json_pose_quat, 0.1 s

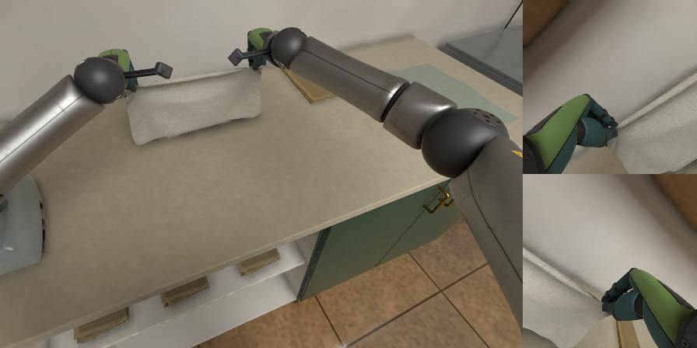R 812 23 185, 46 16 -87, 83 29 49, 0, tips 15 40 125, 22 51 126, 6 49 126, -13 47 122, -27 49 109. L 709 317 185, 46 17 -87, -82 -28 -49, 0, tips 15 -40 125, 22 -51 126, 3 -46 125, -12 -47 122, -27 -48 109. Camera 127 0 547, 64 0 -77, 1 -100 0
{"right": {"position": [0.812, 0.023, 0.185], "rotation": [0.145, 0.561, 0.789, 0.204], "gripper": 0.000, "thumb": [0.015, 0.040, 0.125], "index": [0.022, 0.051, 0.126], "middle": [0.006, 0.049, 0.126], "ring": [-0.013, 0.047, 0.122], "little": [-0.027, 0.049, 0.109]}, "left": {"position": [0.709, 0.317, 0.185], "rotation": [0.209, -0.788, 0.561, -0.142], "gripper": 0.000, "thumb": [0.015, -0.040, 0.125], "index": [0.022, -0.051, 0.126], "middle": [0.003, -0.046, 0.125], "ring": [-0.012, -0.047, 0.122], "little": [-0.027, -0.048, 0.109]}}

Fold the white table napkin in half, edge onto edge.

{"right": {"thumb": [0.021, 0.083, 0.100], "index": [0.019, 0.027, 0.113], "middle": [0.005, 0.036, 0.119], "ring": [-0.013, 0.048, 0.122], "little": [-0.028, 0.050, 0.109]}, "left": {"rotation": [0.209, -0.789, 0.560, -0.142], "thumb": [0.021, -0.081, 0.101], "index": [0.018, -0.027, 0.113], "middle": [0.006, -0.036, 0.119], "ring": [-0.012, -0.048, 0.122], "little": [-0.028, -0.049, 0.109]}}
